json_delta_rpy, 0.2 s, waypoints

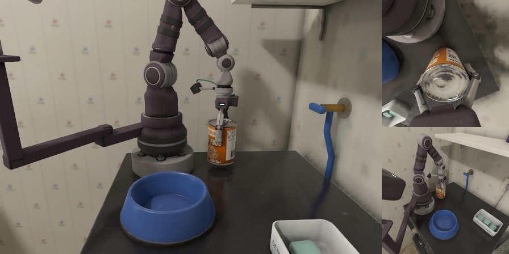R 120 107 95, 0 0 -100, -42 91 0, 74. Camera 496 -443 321, -63 71 -30, 75 66 1

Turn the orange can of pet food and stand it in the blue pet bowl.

{"arm": {"position": {"x": 2.2, "y": -0.2, "z": 5.0}, "rotation": {"roll": 0.0, "pitch": 0.0, "yaw": 0.5}, "grip": 0.70}}
